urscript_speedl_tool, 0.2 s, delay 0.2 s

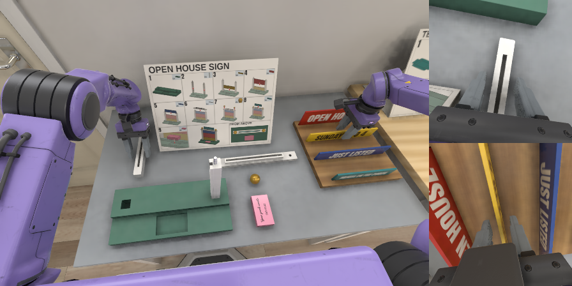R 472 564 431, 0 100 0, 11 0 -99, 32. L -266 593 354, 5 86 -50, -100 0 -9, 48. Base. Head -6 56. Camera 1383, 0 83 56, 100 0 0

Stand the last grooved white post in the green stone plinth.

speedl(in_tool([0.000, 0.000, 0.000, 0.00, 0.00, 0.00]), a=5) # right
rq_move(167) # right
speedl(in_tool([0.001, 0.000, 0.002, 0.00, 0.00, 0.00]), a=5) # left
rq_move(124) # left
set_base([0.000, 0.000, 0.00])
set_head([0.00, 0.00])
